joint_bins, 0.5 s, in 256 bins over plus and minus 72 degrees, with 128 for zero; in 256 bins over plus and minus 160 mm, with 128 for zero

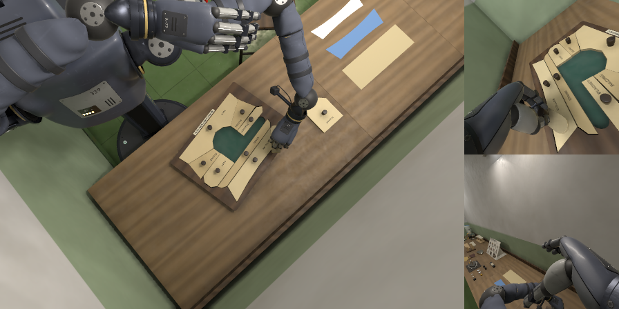R joints 148 -8 -78 85 -84 36 -77, 210 352 699, -25 73 -64, 79 54 30, 96, tips 15 -12 123, 21 106 124, 4 106 125, -13 107 122, -28 104 102. L joints 52 93 -89 93 139 -42 -92, 366 479 86, 0 0 -100, -54 84 0, 10, tips 15 -35 124, 22 -60 125, 3 -60 126, -13 -54 122, -28 -56 109. Torso joints 791. Camera 524 212 1181, -15 8 -99, 43 91 1

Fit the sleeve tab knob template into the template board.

128 128 128 128 128 128 128 255 128 128 128 128 128 128 128 128 128 128 128 128 128 128 128 125 131 127 137 122 116 108 0 128 128 128 128 128 128 128 128 128 128 128 128 128 128 128 128
